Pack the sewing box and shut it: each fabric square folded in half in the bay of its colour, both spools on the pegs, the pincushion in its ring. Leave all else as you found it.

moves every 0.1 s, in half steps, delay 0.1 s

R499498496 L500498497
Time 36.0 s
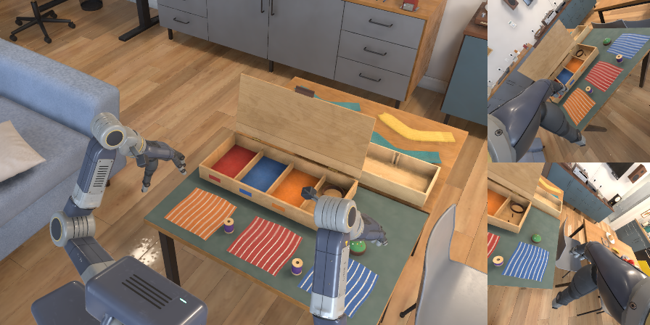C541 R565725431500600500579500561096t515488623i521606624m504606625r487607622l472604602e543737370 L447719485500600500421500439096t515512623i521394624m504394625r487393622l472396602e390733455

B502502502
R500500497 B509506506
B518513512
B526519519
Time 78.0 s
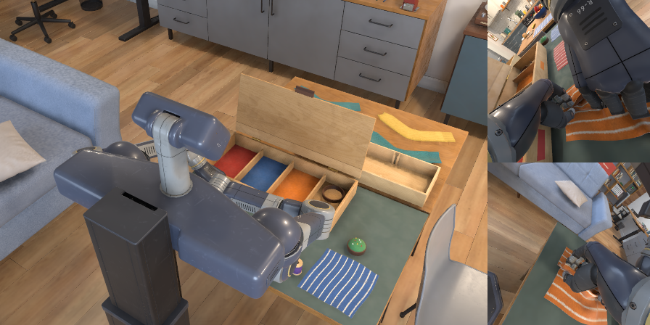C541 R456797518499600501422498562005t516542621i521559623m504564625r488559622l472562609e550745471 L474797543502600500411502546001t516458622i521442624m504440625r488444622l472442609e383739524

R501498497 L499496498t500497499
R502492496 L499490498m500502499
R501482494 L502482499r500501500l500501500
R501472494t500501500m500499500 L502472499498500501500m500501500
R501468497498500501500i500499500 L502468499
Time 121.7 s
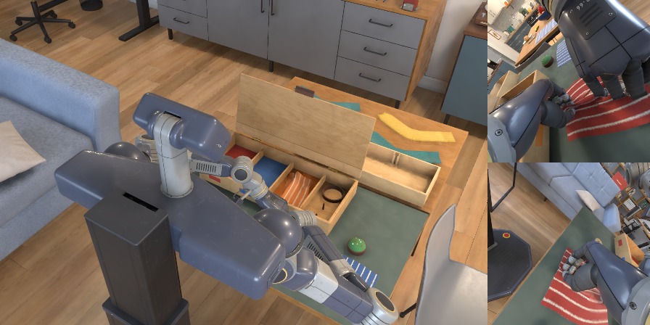C541 R511797480498600500411498546000t516542621i521556624m504558624r487555622l472557609e576754404 L525797508503600498409503541000t516457622i521443624m504442625r488445622l472443610e426740540

R499490498 L497490499
R497480499502500499500 L499482498503498501500m500503499r500501500l500501500
R497474499 L499476498
R497472499t500503500 L499472498
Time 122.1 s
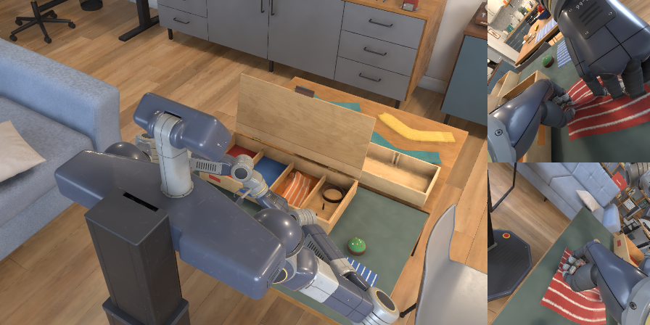C541 R511795480498600501411498547000t516542621i521556624m504558624r487555622l472557609e576753405 L525795509502600499408502540000t516458622i521443625m504443624r488446622l473444610e426739540

R496472500500502500500 L501470497t500495498i500505499
R496472500i500497499r500499500l500499500 L501470497
R497472499500504500500t500503499i499496499m500499500 L499472498e503480505
R496472500 L499472498
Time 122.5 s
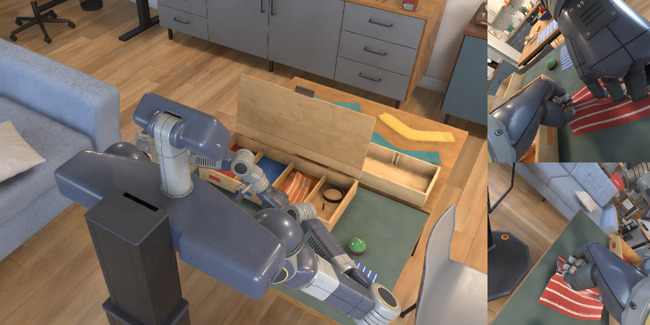C541 R511789480498600501412498547000t516543622i521557624m504558624r487555622l472557609e578752407 L525789508502600500408502540000t516458622i521443625m504444624r488447622l473445610e427736541

R496472500500504500500r500499500l501499500 L499472498r500501500
R496472500500506500500i500495499m500499500 L499472498
R496472500500508500500t501504499 L500472500
R496476500500506500500r500499500l500499500 L502474499
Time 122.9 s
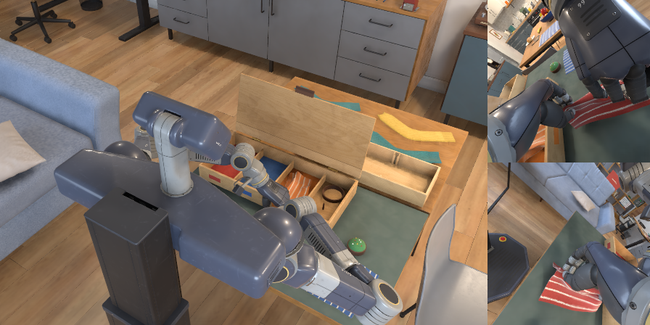C541 R510783480498600501414498550000t515542622i520556624m504557624r487554622l473556609e579750408 L525783508502600500408502540000t516458622i521444625m504444624r488447622l473445610e427732542

R497478499500506500500m500499500 L502478499
R497484499r500499500l500499500 L500484500
R499490498500504500500t500505498i500495498 L500488500
R499494498r500499500l500499500 L499494498
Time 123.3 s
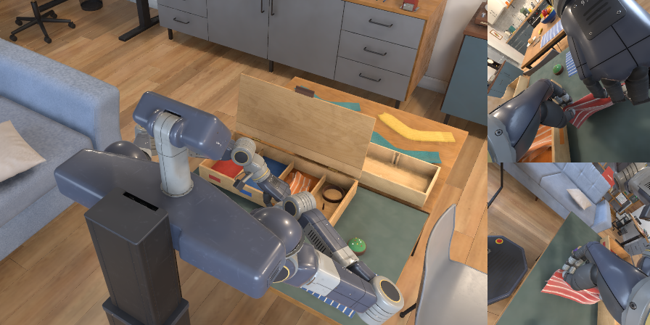C541 R510778481498600501416498554000t516542622i521556625m504556624r487553622l473555609e579749410 L526779509502600500408502540000t516458622i521444625m504444624r488448622l473445610e428730543

hold
Rm500499500
hold
hold
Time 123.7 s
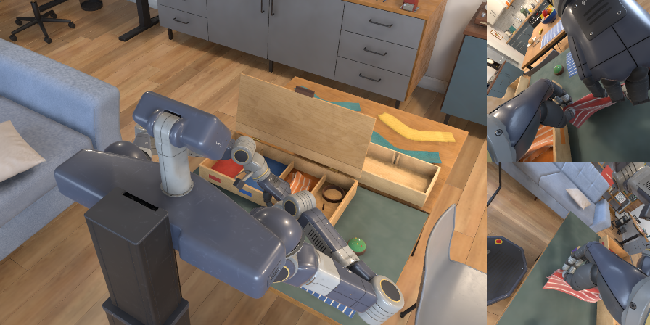C541 R510778481498600501417498555000t516542622i521556625m504556624r487552622l472554609e579748410 L526778509502600500408502540000t516458622i521444625m504444624r488448622l473445610e428730543

hold
L499498498
R497496499 L499494498
R497484499 L497482499
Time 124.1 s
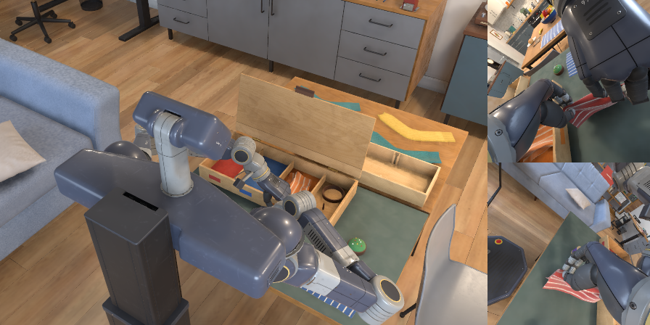C541 R510778481498600501417498555000t516542622i521556625m504556625r487552622l472554609e579748410 L526778509502600500408502540000t516458622i521444625m504444624r488448622l473445610e428730543

R496468500 L497468502e499480506
R492454505503500501500 L493452504e498470508
R490446511 L492440505502500499500e495470508
R491446513501502502500 L491442508e494474506
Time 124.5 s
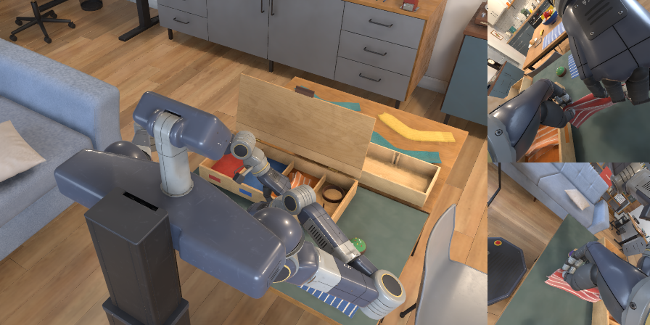C541 R509771481498600502417497555000t516542622i521556625m504556625r487552622l472554609e581746414 L526771509502600500408502540000t516458622i521444625m504444624r488448622l473445610e427726544

R490452514 L490450511e493476504
R489462516499502503500 L491462513499498498500e489484502
R489470519 L491472515501498497500
R487478525501502502500 L486480523
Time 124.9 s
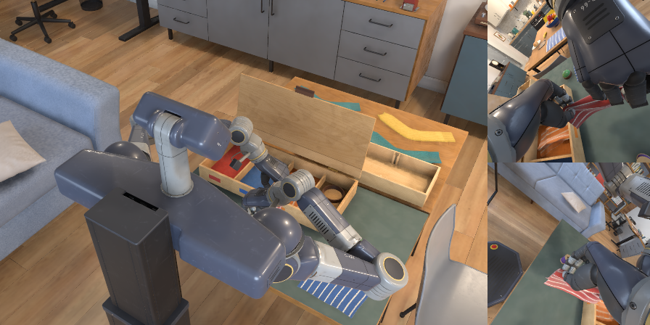C541 R508761485497600502417496556000t516542622i521556625m504556625r487552622l472554609e583741422 L524760512503600500408503539000t516458622i521444625m504444624r488448622l473445610e426721545

R486482533502502503500 L486482533502500499500
R484482541502502503500 L484484541501498497500
R482484550502504503500 L482486550
R480486553502504503500e493482552 L481486552502498499500
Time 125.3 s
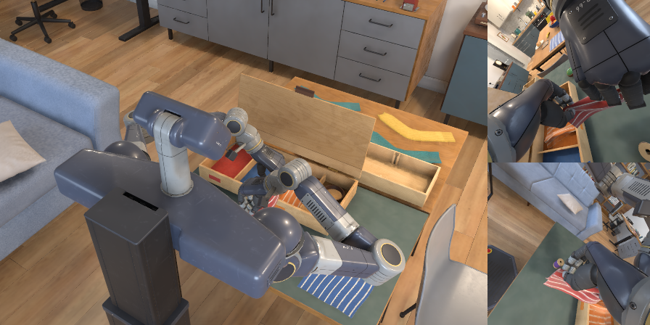C541 R505756492495600503418494557000t516542622i521556625m504556625r487552622l472554609e583738431 L521756519504600501408504538000t516458622i521444625m504444624r488448622l473445610e421720545

R479488556504504502500 L481490555503498498500e477498498
R480490558504504502500 L481488560e477498498
R482492557502504503500 L482488561503498498500e482500497
R483494556502502503500 L483492559e486504497
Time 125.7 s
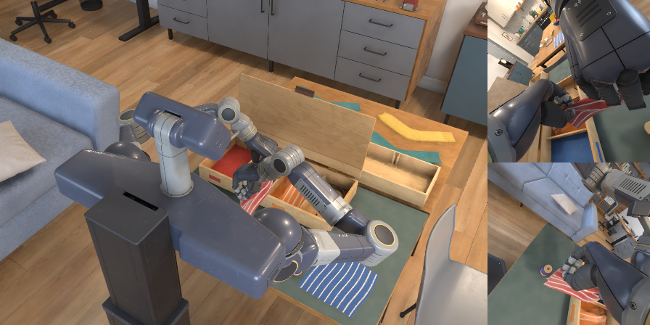C541 R500754505493600505420491560000t516542622i521556625m504556625r487552622l472554609e581734443 L517754532506600502407505537000t516458622i521444625m504444624r488448622l473445610e416721544

R485496555502502503500 L485494557501498497500e489504498
R487498554502504503500 L485498555501498497500
R489498553505504504500 L486500552503498498500
R489498553505504504500 L486500549
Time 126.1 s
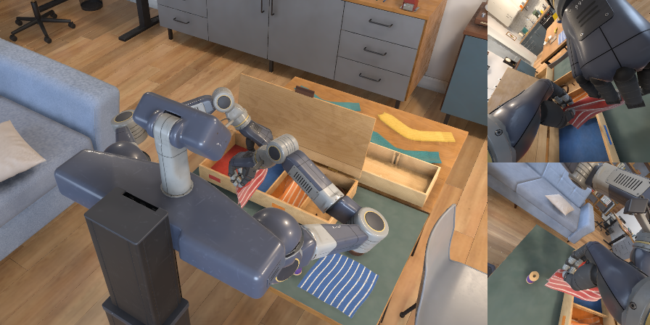C541 R497753518490599505422489561000t516542622i521556625m504556625r487552622l472554609e577733452 L514753545508600503407506536000t516458622i521444625m504444624r488448622l473445610e413722543

R487498554502504503500 L487500551503498498500
R487498554502504503500 L489500553502498496500
R486498552502504503500 L487502554e503500501
R487498554503504505500 L489500553501498497500e506496501
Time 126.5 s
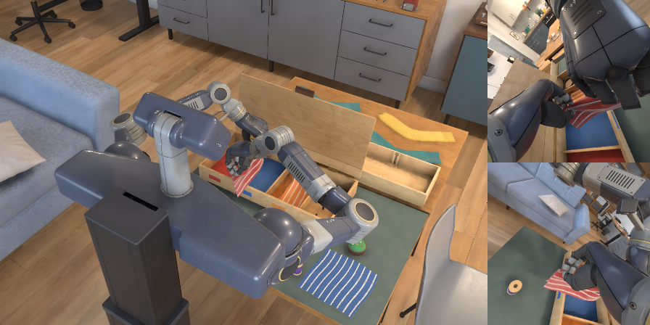C541 R494753529488599507423486563000t516542622i521556625m504556625r487552622l472554609e572732459 L511753555509599505407507535000t516458622i521444625m504444624r488448622l473445610e412723543

R487498554 L490498554503498498500
R489502553504504502500 L491498553503498498500
R489502553504504502500 L490500551503498498500
R491500553502504503500 L490500551
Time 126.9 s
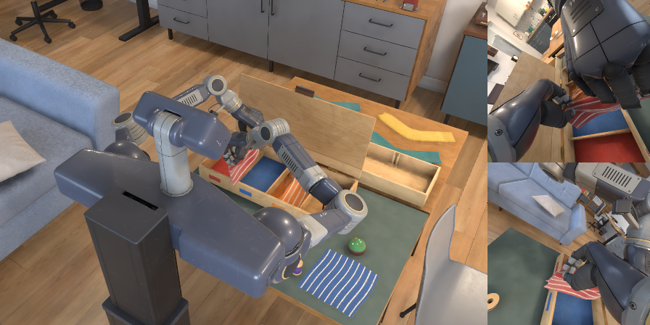C541 R491753543485598509426483565000t516542622i521556625m504556625r487552622l472554609e566731466 L509753569512599506406509534000t516458622i521444625m504444624r488448622l473445610e413722543

R492500550502502503500e472490527 L490500551501498497500
R492500550504502502500e472488527 L491500549
R491500549504502502500 L493500548502498499500
R491500546 L493500545
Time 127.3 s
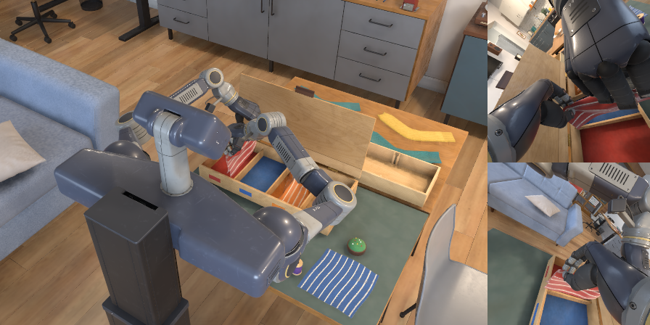C541 R489754555484598511427481566000t516542622i521556625m504556625r487552622l472554609e559729472 L506754581513599507406510533000t516458622i521444625m504444624r488448622l473445610e417722544

R494504542501502502500 L495504544503500501500
R495512541 L495514544
R496522538 L497524540
R498536527 L498536530
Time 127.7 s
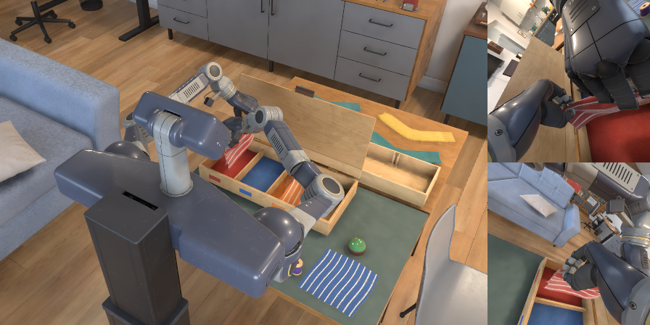C541 R487755565482598511428479567000t516542622i521555625m504556625r487552622l472554609e552728477 L505756592513599508406510533000t516458622i521444625m504444624r488448622l473445610e423720545

R501546516 L498542515e521508499
R502544503 L499542503e511512498
R502536496 L502536496e508516497
R505526492 L503528493e506514498
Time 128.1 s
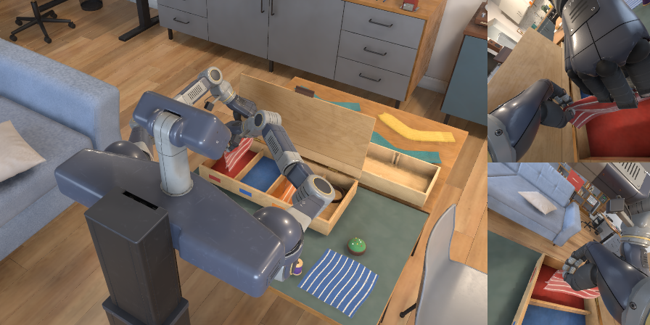C541 R487764570482598511428479567000t516542622i521555625m504556625r487552622l472554609e547731479 L505764597513599508406510533000t516458622i521444625m504444624r488448622l473445610e427722545

R506518494 L503520493e506510498
L501508494
hold
R500498496
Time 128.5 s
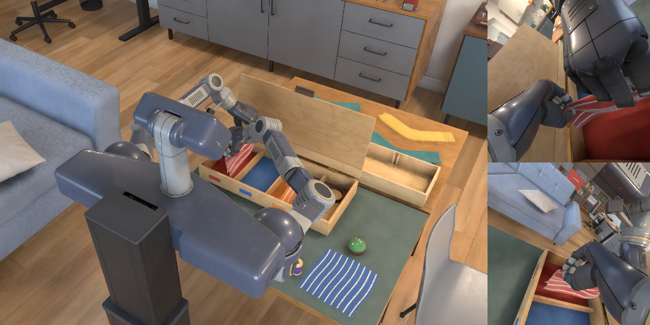C541 R488769570482598512428479567000t516542622i521555625m504556625r487552622l472554609e548734478 L505769596513599508406510533000t516458622i521444625m504444624r488448622l473445610e427725544

hold
hold
hold
R502498496 L501496494
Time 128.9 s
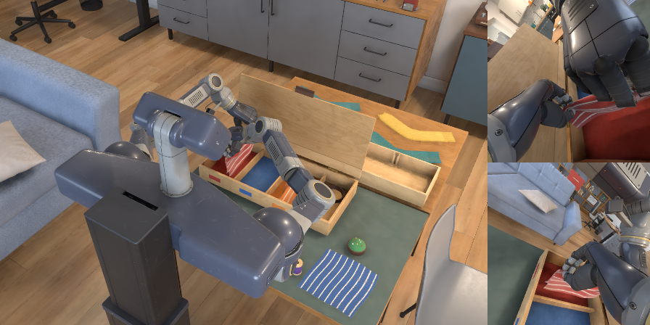C541 R488769569483598512428479567000t516542622i521555625m504556625r487552622l472554609e548734478 L505769596513599508406510533000t516458622i521444625m504444624r488448622l473445610e427725544

L503496493
hold
hold
hold
